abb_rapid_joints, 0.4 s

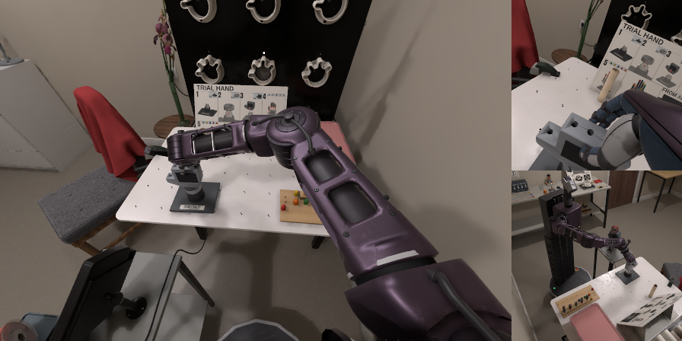R joints 94 3 -112 72 57 -56 112, 619 102 165, 10 32 -94, 95 -31 0, 24, tips 12 20 104, 20 56 106, 4 57 105, -9 36 47, -18 35 43. Torso joints 670. Base. Head -14 46. Camera 130 -20 612, 68 -16 -72, -24 -97 0
MoveAbsJ [93.8,3.2,-111.9,72.4,56.9,-56.0,111.9], vmax, fine, tool0;
g_MoveTo 24.2;
Set_thumb [12.0,19.5,104.1];
Set_index [20.3,56.0,106.0];
Set_middle [4.3,56.7,105.1];
Set_ring [-8.8,35.7,46.9];
Set_little [-18.2,34.7,42.6];
Set_torso [669.9];
Set_base [0.0,0.0,0.0];
Set_head [-13.7,45.8];

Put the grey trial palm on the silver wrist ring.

MoveAbsJ [93.7,3.0,-111.8,72.1,57.0,-56.1,111.6], vmax, fine, tool0;
g_MoveTo 30.7;
Set_thumb [11.5,15.1,104.5];
Set_index [20.2,60.2,106.1];
Set_middle [4.2,60.8,105.6];
Set_ring [-8.6,35.5,47.0];
Set_little [-17.8,34.7,42.6];
Set_base [-0.1,0.2,0.0];
